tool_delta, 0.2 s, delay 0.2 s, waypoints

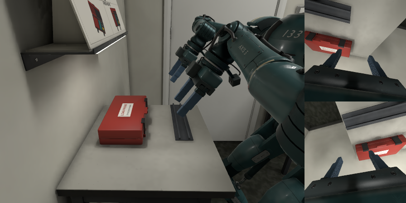R 84 230 762, -56 83 1, -2 0 -100, 80. L 77 221 467, -57 82 3, -4 1 -100, 80. Base. Camera 378, 0 42 91, 100 1 0

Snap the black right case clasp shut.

R501497497500500500500 L503504496499500500500 B500500500
